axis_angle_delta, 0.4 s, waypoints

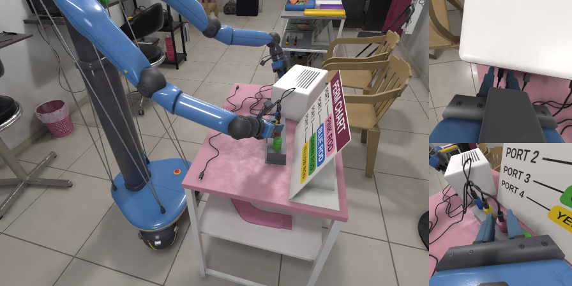R 702 -37 898, 43 79 -43, 88 -48 0, 28. L 671 449 844, 41 -11 -91, -25 -97 0, 28. Base. Camera 784 -852 1478, -30 71 -64, 94 35 -5

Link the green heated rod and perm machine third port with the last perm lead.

right position: -2.7 -4.4 1.8; rotation: -0.91 0.15 0.38 2.4
left position: -2.3 0.4 3.8; rotation: 0.00 0.02 1.00 2.9
base: 0.0 0.0 0.0
